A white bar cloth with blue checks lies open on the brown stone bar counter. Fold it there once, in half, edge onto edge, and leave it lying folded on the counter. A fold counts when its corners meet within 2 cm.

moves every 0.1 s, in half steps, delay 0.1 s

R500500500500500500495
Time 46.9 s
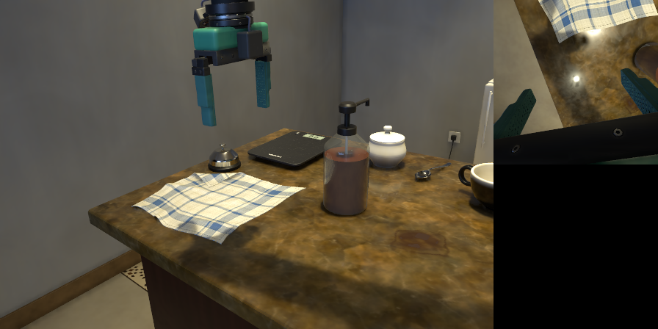C520 R496537404500600500567500574110

R504506508500502500500
R510514519500506500487
R519526537500510500500
R526536550500516500488
R534546565500520500500
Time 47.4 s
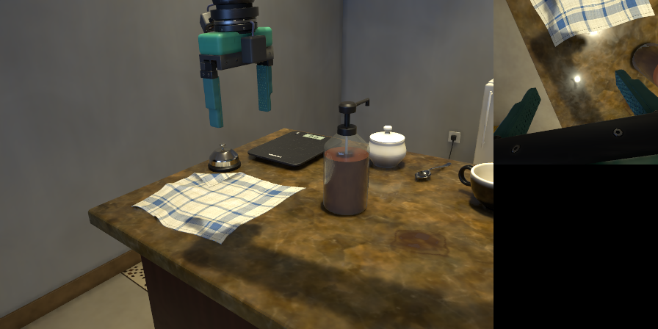C520 R498541409500600500571500571085

R539556575500524500488
R545564583500526500500
R547568587500528500487
R546572588500528500500
R547574587500528500489
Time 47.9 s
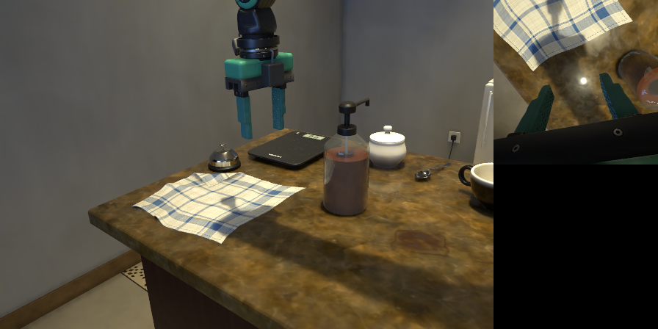C520 R506552424500600500582500558060

R544576584500526500500
R541576579502524501492
R536574569502518501500
R532570558502512501495
R525562547
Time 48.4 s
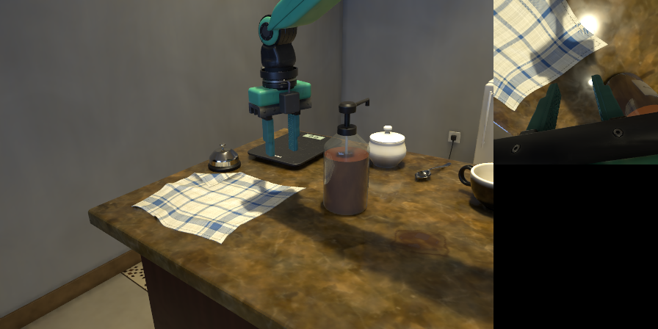C520 R515568441500600500590500543036

R519554537
R512540523500500500500
R507522514
R503508505
hold
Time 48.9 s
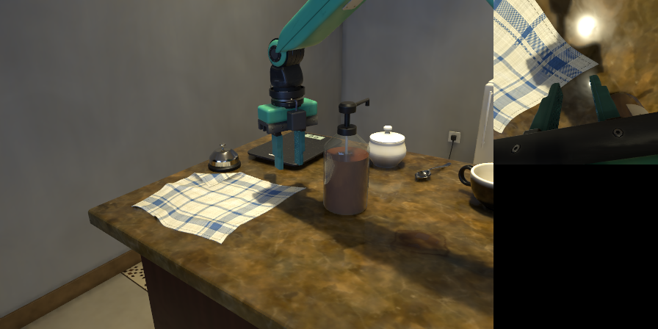C520 R518577447500600500591500542036

hold
R498514499
R497530500
R498548499
R500556500
R500556500
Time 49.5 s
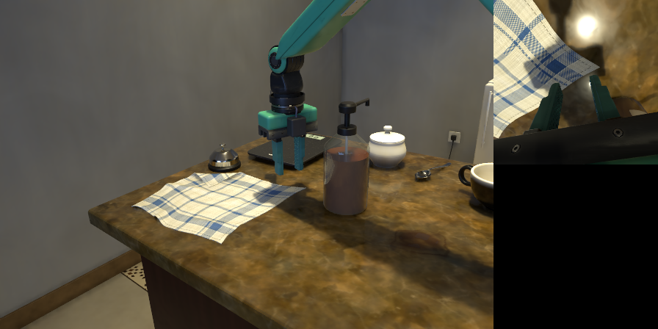C520 R518583447500600500591500542036

R500552500
R500542500
R500534500
R500522500
R500514500500498500491
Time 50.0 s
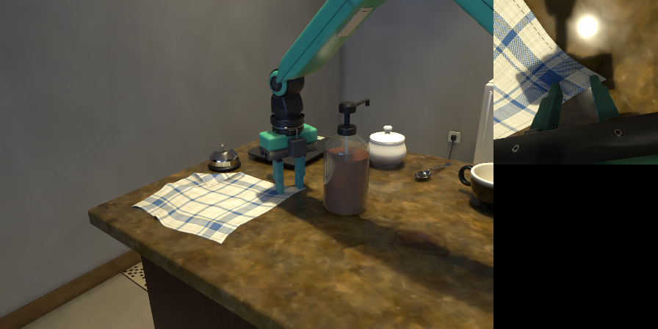C520 R518592447500600500591500542036

R497510497
R491510495500500500490
R490510494500500500490
R490510494500500500490
R492510494500500500491
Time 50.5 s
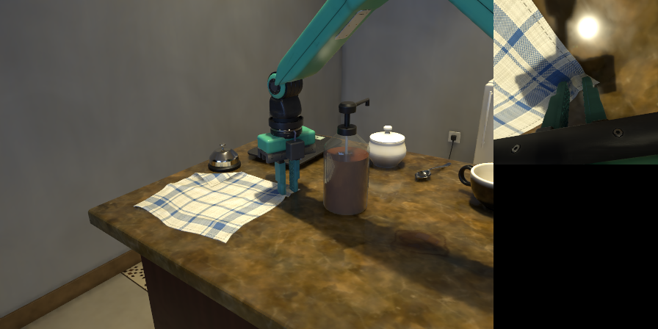C520 R516592447500600500591500542013

R492510494498500499494
hold
R498510496498500499495
hold
R501508496
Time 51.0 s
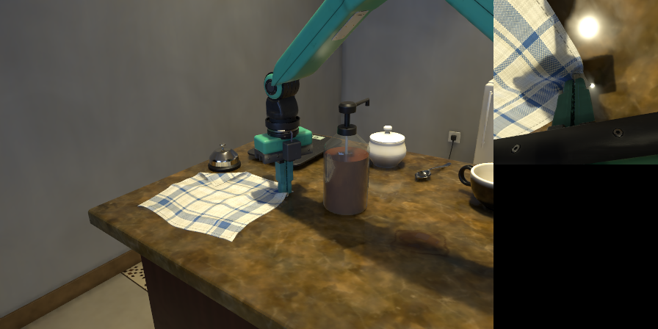C520 R515592446500600500591500542002

R501498496
R500484494
R495462491
R488442487500498500500
R478432474500486500500
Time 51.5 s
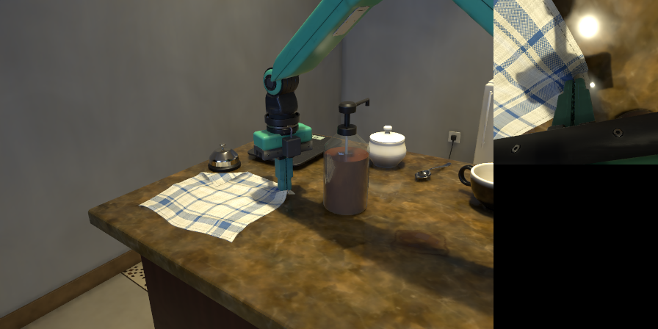C520 R515589445500600500591500542002

R468428463500472500500
R459434450500462500500
R452446442500458500500
R452464442500460500500
R457478446500466500500
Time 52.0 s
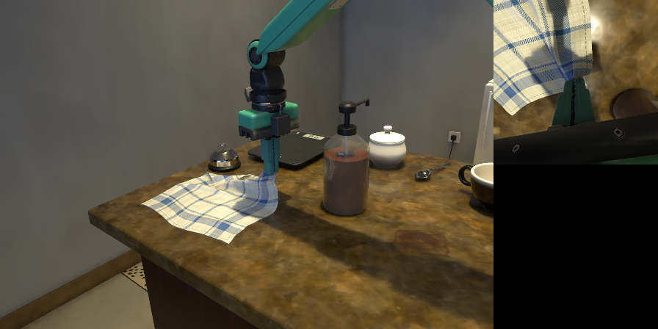C520 R507576436500600500579500561002

R471490463500478500500
R485496480500488500500
hold
hold
hold
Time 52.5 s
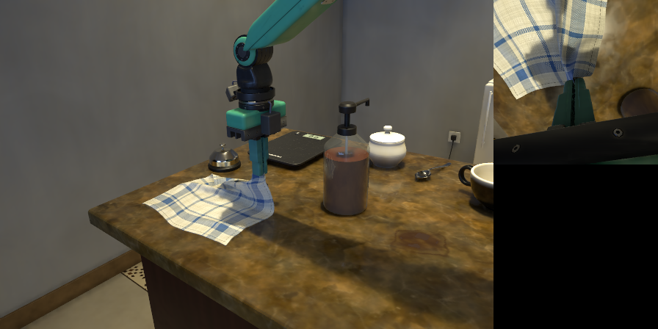C520 R503574430500600500571500571002

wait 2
R500500500
R493502489
R482504472
R471510454
R463522438
R463536432
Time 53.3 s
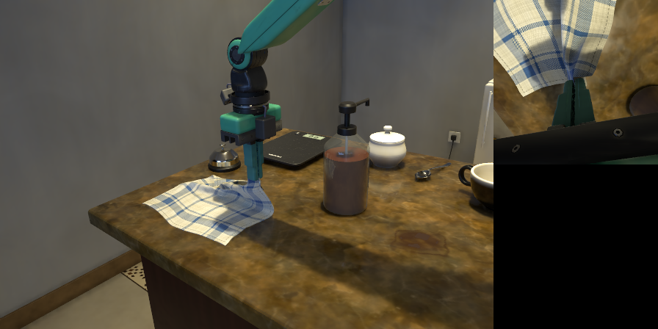C520 R500575425500600500571500571002

R466550435
R474556447
R482558459
R491552474
R494544485
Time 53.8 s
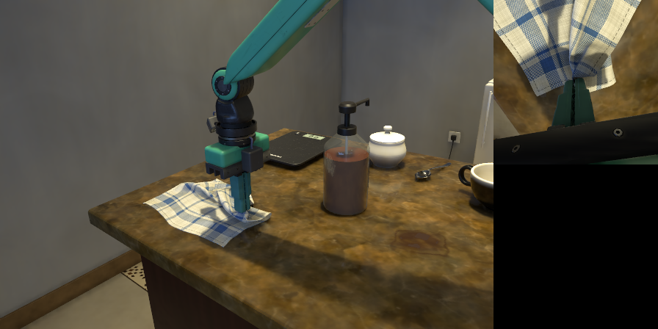C520 R494586413500600500571500571001

R498532493500500500515
R498518496
R497506497500500500529
R495496496
R496484499
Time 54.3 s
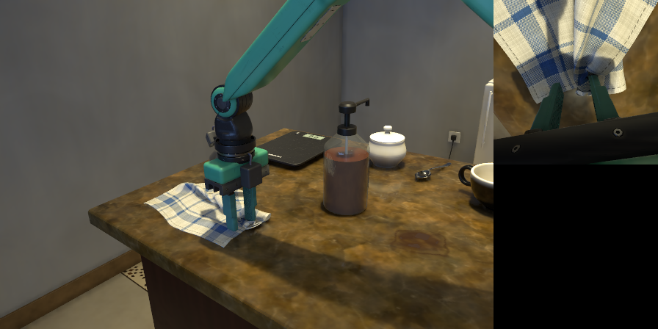C520 R493590411500600500571500571034

R497466503
R499448517500498500500
R499434536500496500500
R498428561500494500500
R498430587500492500500
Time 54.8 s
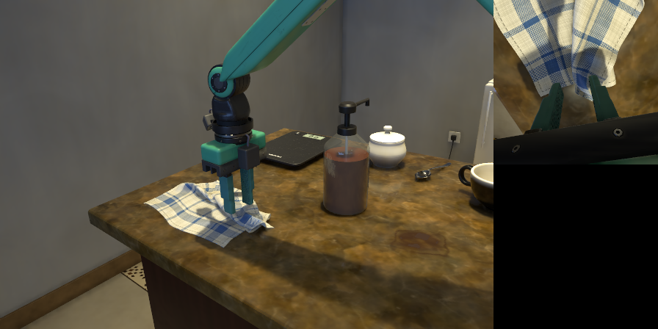C520 R492579416500600500569500572034

R496440607500492500500
R496454620500492500500
R498468621500492500500
R497482612500492500500
R497496597500494500500
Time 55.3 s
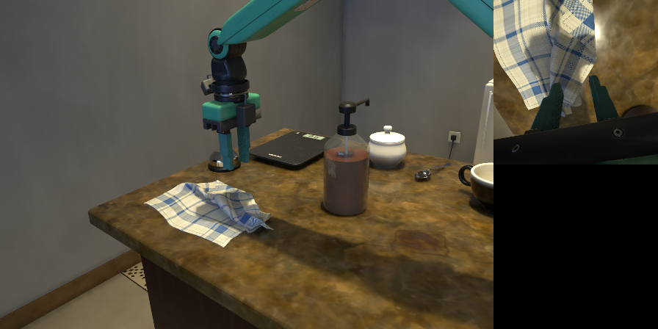C520 R491570440500600500565500576034

R498508580500494500500
R499512557
hold
R500504513
hold
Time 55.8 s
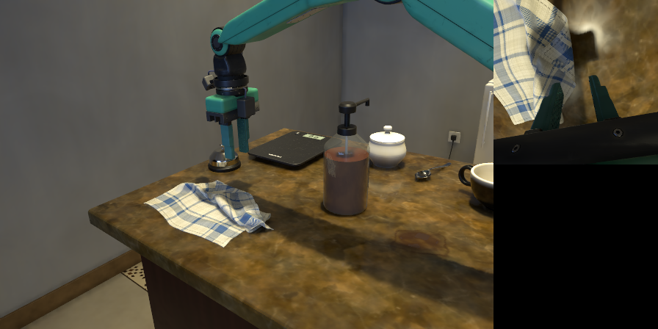C520 R491571451500600500563500578034

hold
hold
R493512502500486500519
R487524503500474500539
R485534503500464500500
R485538503500460500540
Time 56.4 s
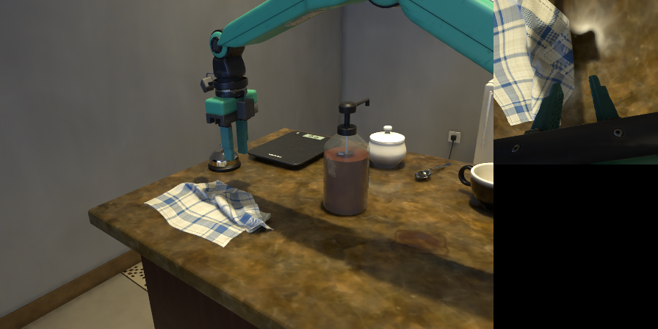C520 R490574452500600500556500583047

R487540503500458500522
R489542504500458500500
R493540502500460500500
R496536502502464501500
R497526500502474501500
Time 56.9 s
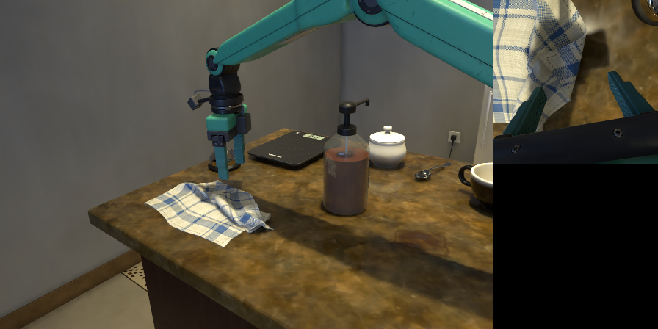C520 R488581452500600500531500595080

hold
R500504500500496500500
hold
R500500500
hold
R502510501500496500500
R507524504500488500500
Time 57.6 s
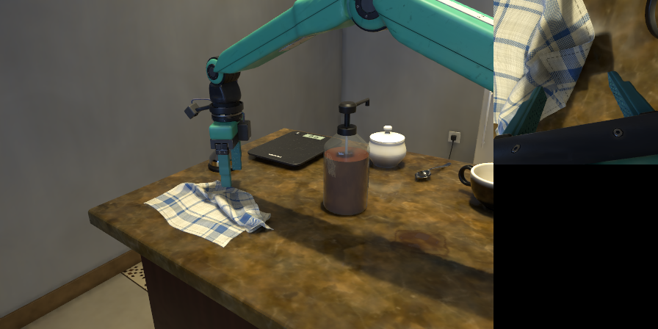C520 R487585452500600500521500598080

R509536505500484500500
R506538505500486500500
R505530507500494500500
R504518514500502500500
R509506521500512500500
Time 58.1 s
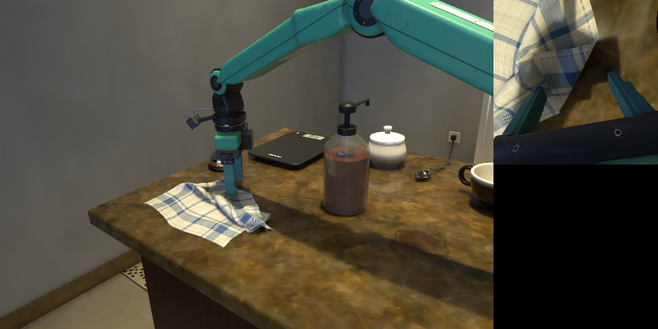C520 R489591453500600500513500599080

R514498527500522500500
R515494526500524500500
hold
R505498507500508500500
R502500501
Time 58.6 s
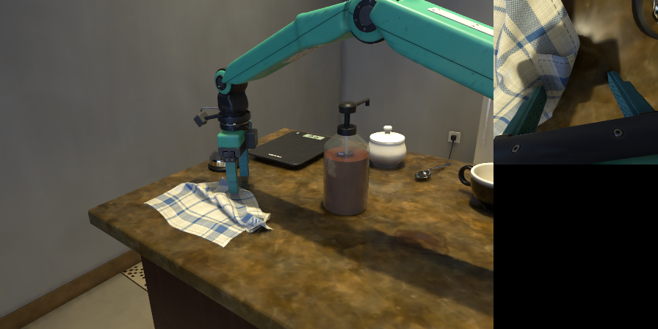C520 R491591458500600500525500597080

hold
hold
R506502508500510500500
R514502517500520500496
R522502526500528500500
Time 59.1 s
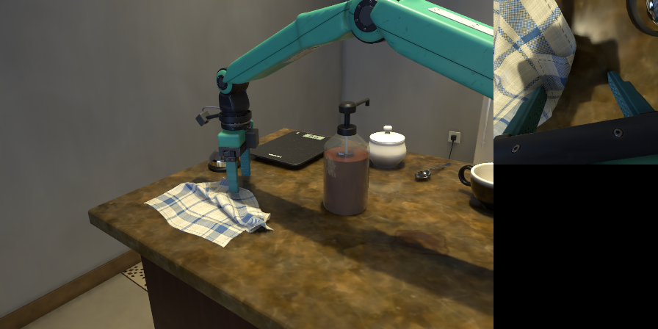C520 R492591458500600500528500596080

R525502532500532500488
R527502533500534500500
R525502532500536500492
R524502531500534500500
R521500531500532500494
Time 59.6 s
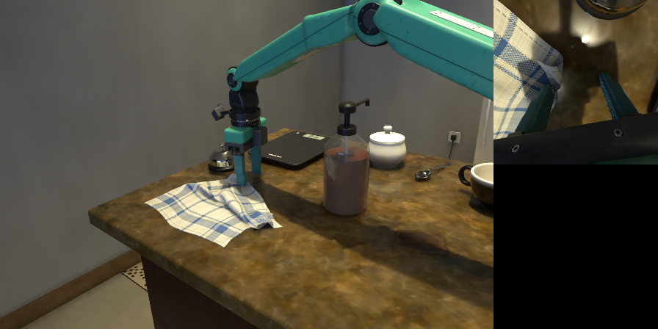C520 R497591465500600500550500586060

R515490523500524500500
R510476513500518500490
R494458492500514500500
R481442473500512500490
R468442457500510500500
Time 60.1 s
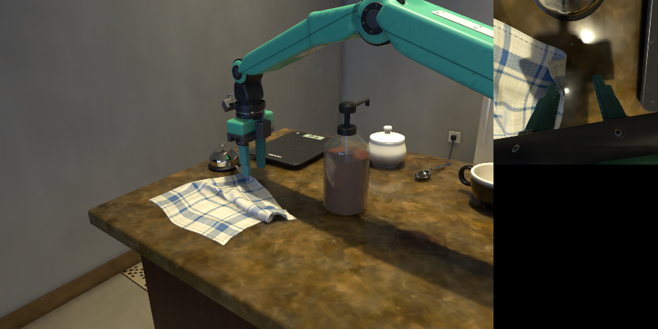C520 R498587468500600500563500577035

R466450453500508500500
R473468464
hold
hold
hold
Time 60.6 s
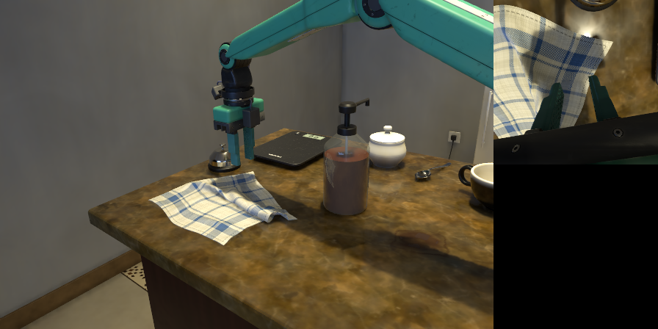C520 R493579460500600500567500574034

hold
R506494484500502500500
R510488466
R516480443500504500500
R523478426500506500500
R532478406500510500500
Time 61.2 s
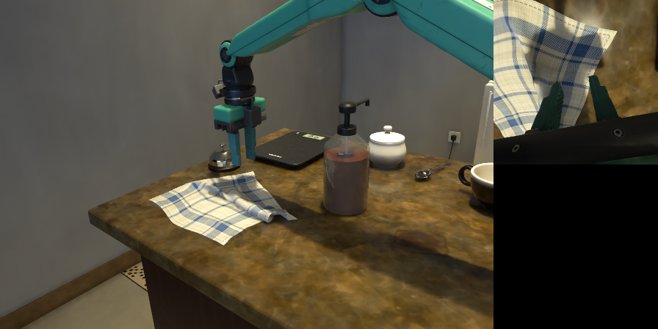C520 R495577456500600500568500574034

R538480393500510500500
R541484386498510499500
R541490386498510499500
R539498394498510499500
R536504407498510499503
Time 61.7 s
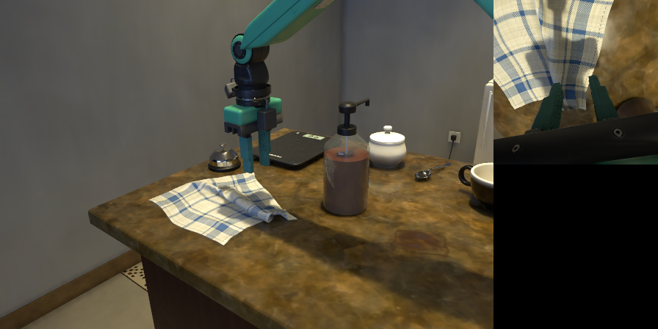C520 R503573432500600500573500568034

R531514426
R521520444500506500500
R513516466
hold
hold
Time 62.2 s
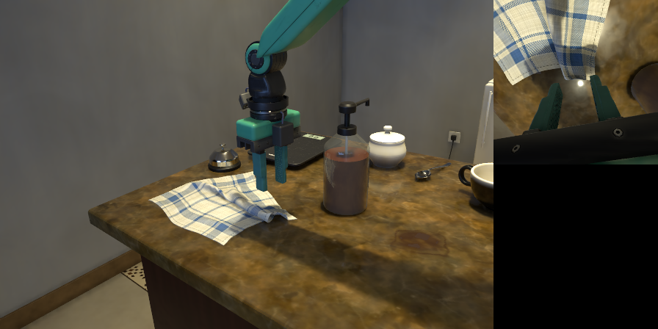C520 R508576419500600500576500565037

R501502498
hold
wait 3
R508512494500486500500
R516526484500472500500
R522538480500458500500
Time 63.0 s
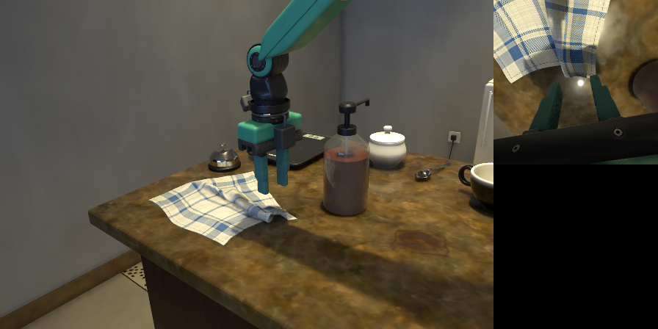C520 R509577418500600500574500567037

R524546478500456500500
R521552481500464500500
R517556483500474500500
R512552489
R508544494
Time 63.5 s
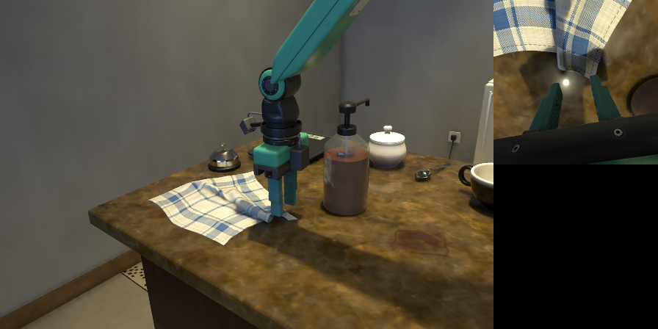C520 R513586414500600500555500583037

R503530497
R498518499
R491508492
R482504485
R471504476
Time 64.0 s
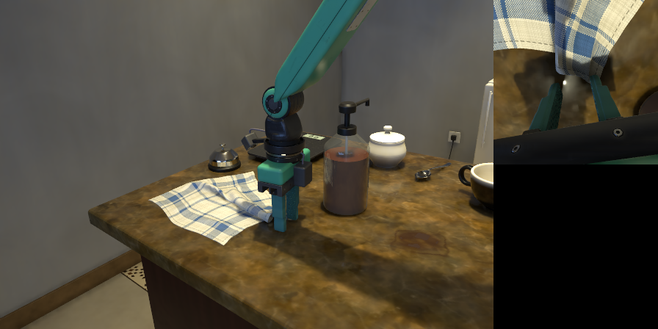C520 R513592413499600500553500585037

R463504469
R460504467
R459504465
R462504468
R468504473
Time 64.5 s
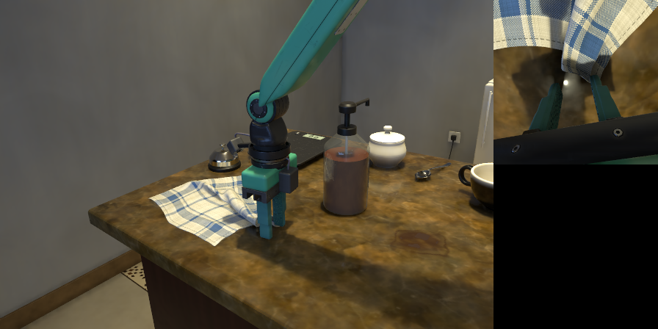C520 R506592407499600500553500585037

R479504482
hold
hold
hold
hold
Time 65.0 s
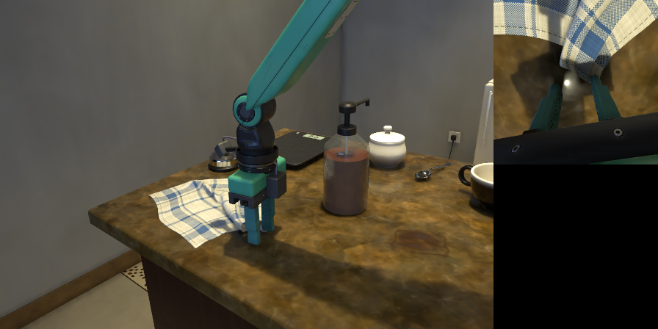C520 R502592404499600500553500585037

R500488503
R499470510498502499500
R497452529500504500500
R494442550500506500500
R491442576500506500500
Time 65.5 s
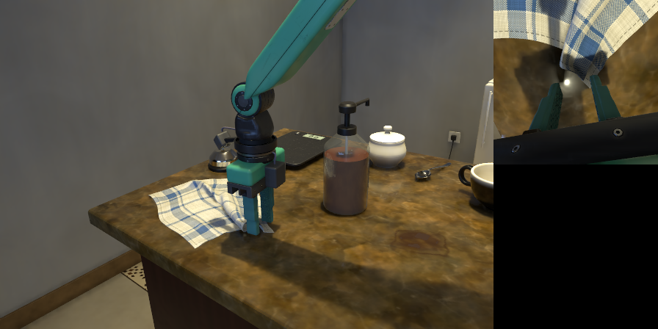C520 R502586408500600500555500584037

R490446596500508500500
R488456610500508500500
R486466619500508500497
R487474625500508500500
R487482625500510500500
